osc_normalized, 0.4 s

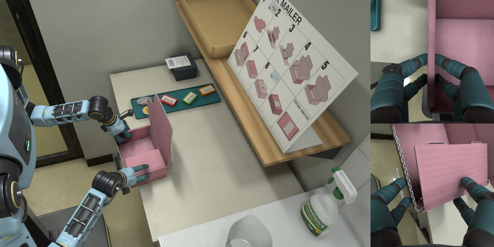R 401 -38 863, 45 47 -76, 89 -19 41, 81, tips 18 -46 131, 19 50 131, -19 44 131, -19 -44 131. L 406 158 850, 38 2 -93, 7 -100 0, 3, tips 19 8 130, 19 -11 131, -19 -12 130, -19 7 131. Base. Camera 341 -637 1906, 24 58 -78, 95 -31 6

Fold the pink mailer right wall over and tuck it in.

[0.021, -0.028, -0.093, -0.490, 0.322, 0.122, -0.21, 0.000, 0.008, -0.001, 0.000, -0.011, -0.005, 0.000, 0.007, 0.000, 0.000, -0.009, 0.001, 0.001, 0.002, -0.001, 0.000, 0.000, 0.000, 1.00, 0.000, 0.000, 0.000, 0.000, 0.000, 0.000, 0.000, 0.000, 0.000, 0.000, 0.000, 0.000, 0.000, 0.000, 0.000]
